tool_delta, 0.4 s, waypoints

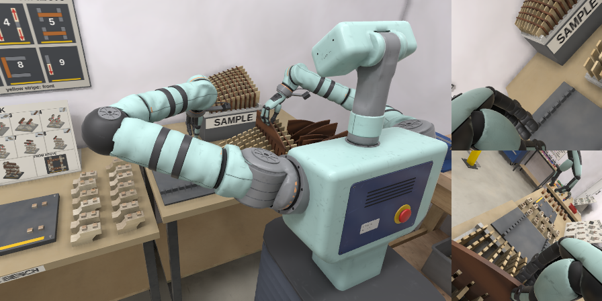R 192 476 1002, -2 100 1, -91 -1 -41, 2, tips 12 32 105, 18 46 105, 3 47 106. L -83 437 813, 0 100 1, 40 1 -92, 12, tips 13 -27 105, 18 -51 105, 3 -52 105. Base. Camera 658, 2 52 85, 100 -4 0

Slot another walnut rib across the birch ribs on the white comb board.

R500500507500500500499t501509497i500495498m500496499 L500500500500500500501t500500500m500500500 B500500500
